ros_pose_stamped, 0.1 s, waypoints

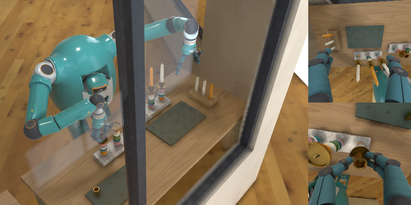R 371 -155 171, 0 0 -100, 29 -96 0, 30, tips 0 -25 146, 12 22 146, -12 23 146. L 445 367 394, 0 0 -100, 0 -100 0, 126, tips 0 75 145, 12 -74 147, -12 -74 147. Base. Camera 1395 -740 1432, -55 50 -67, 67 74 1
right_pose: {position: {x: 0.3706, y: -0.1547, z: 0.1710}, orientation: {x: -0.989, y: -0.147, z: 0.000, w: 0.001}}
right_gripper: {position: 0.0303}
right_thumb: {thumb_x: 0.0000, thumb_y: -0.0247, thumb_z: 0.1458}
right_index: {index_x: 0.0115, index_y: 0.0223, index_z: 0.1463}
right_middle: {middle_x: -0.0115, middle_y: 0.0230, middle_z: 0.1463}
left_pose: {position: {x: 0.4452, y: 0.3668, z: 0.3942}, orientation: {x: 1.000, y: 0.000, z: 0.000, w: 0.001}}
left_gripper: {position: 0.1261}
left_thumb: {thumb_x: 0.0000, thumb_y: 0.0751, thumb_z: 0.1454}
left_index: {index_x: 0.0115, index_y: -0.0741, index_z: 0.1465}
left_middle: {middle_x: -0.0115, middle_y: -0.0741, middle_z: 0.1465}
base: {forward: 0.0000, left: 0.0000, turn_left: 0.000}

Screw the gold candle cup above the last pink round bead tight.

right_pose: {position: {x: 0.3706, y: -0.1545, z: 0.1712}, orientation: {x: -0.989, y: -0.147, z: 0.000, w: 0.001}}
right_gripper: {position: 0.0334}
right_thumb: {thumb_x: 0.0000, thumb_y: -0.0263, thumb_z: 0.1458}
right_index: {index_x: 0.0115, index_y: 0.0249, index_z: 0.1463}
right_middle: {middle_x: -0.0115, middle_y: 0.0239, middle_z: 0.1463}
left_pose: {position: {x: 0.4456, y: 0.3667, z: 0.3934}, orientation: {x: 1.000, y: 0.000, z: 0.000, w: 0.001}}
base: {forward: 0.0000, left: -0.0001, turn_left: 0.000}
